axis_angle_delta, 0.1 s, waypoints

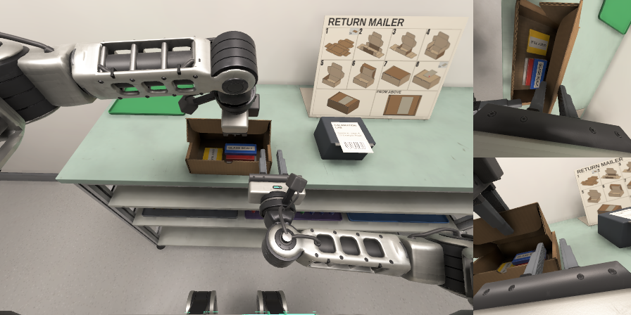R 408 -85 83, 100 -4 -4, -4 -100 -1, 30. L 463 0 135, 44 -2 -90, 90 -2 44, 24. Base. Head 0 52. Camera 114 0 445, 62 0 -78, 0 -100 0

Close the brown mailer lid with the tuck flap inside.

right position: -1.0 -3.2 0.4; rotation: -1.00 0.03 0.01 8.5
left position: -0.7 0.1 -1.5; rotation: 0.00 -1.00 0.08 6.2; gripper: 2.3
base: 0.0 0.0 0.0
head: 1.0 -0.7
